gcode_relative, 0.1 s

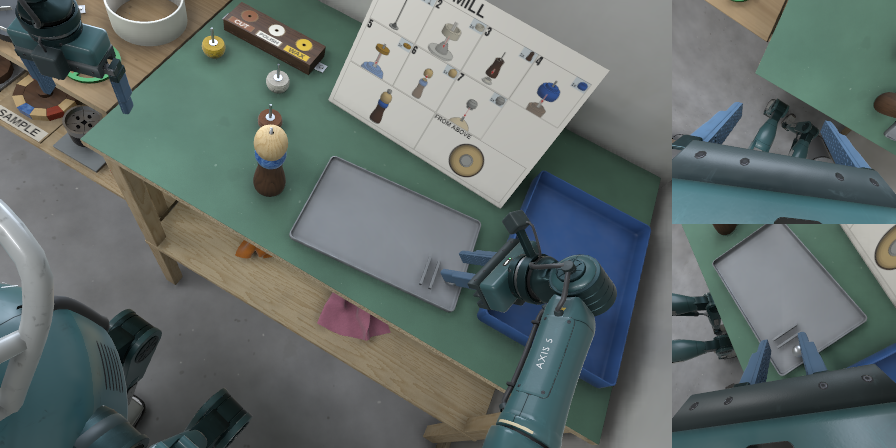R 565 -337 91, 10 57 -82, 99 -17 0, 39. L 382 268 173, 0 0 -100, 42 -91 0, 110. Base. Camera 161 -258 762, 44 16 -88, 59 -80 15

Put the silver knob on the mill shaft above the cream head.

T1 G91 G1 X3.4 Y-12.4 Z-4.9 A-0.2 B0.0 C0.4 S39.1
